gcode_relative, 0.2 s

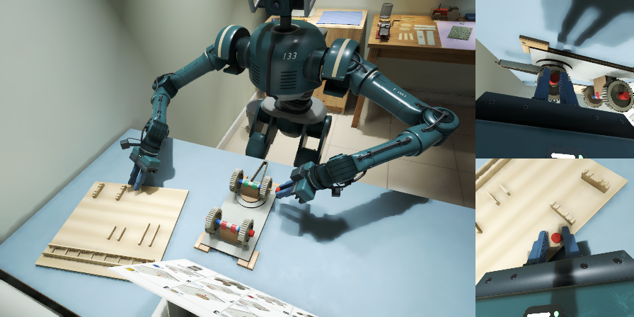R 630 -280 34, 69 -15 -71, -22 -98 0, 27. L 442 194 69, 11 -70 -71, 99 16 0, 17. Base. Camera 921 402 712, -58 -43 -69, -53 84 -9

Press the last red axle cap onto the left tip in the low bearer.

T1 G91 G1 X0.0 Y0.1 Z-3.7
T2 G91 G1 X0.0 Y0.0 Z0.0 A0.0 B0.0 C0.0 S0.3
